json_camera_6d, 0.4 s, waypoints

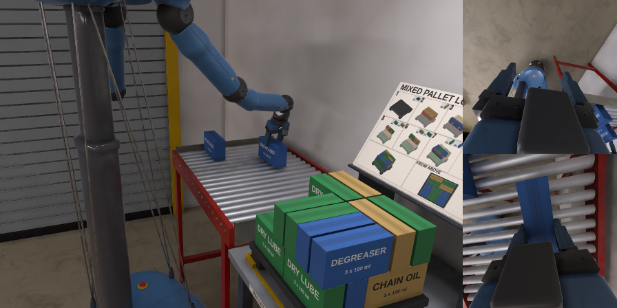R 192 -56 1855, -17 72 67, 92 -12 36, 55. L -633 -241 2097, -1 94 34, 93 -12 36, 94. Base. Camera 687, 1 -94 -34
{"right": {"position": [0.192, -0.056, 1.855], "rotation": [-0.343, -0.682, 0.646, 0.925, -0.124, 0.360], "gripper": 0.055}, "left": {"position": [-0.633, -0.241, 2.097], "rotation": [-0.376, -0.319, 0.870, 0.927, -0.119, 0.357], "gripper": 0.094}, "base": [0.000, 0.000, 0.000]}

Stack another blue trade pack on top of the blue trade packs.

{"right": {"position": [0.192, -0.057, 1.699], "rotation": [-0.154, -0.690, 0.707, 0.982, -0.025, 0.190], "gripper": 0.045}, "left": {"position": [-0.634, -0.241, 2.096], "rotation": [-0.376, -0.320, 0.870, 0.927, -0.120, 0.356], "gripper": 0.094}, "base": [0.000, 0.000, 0.000]}
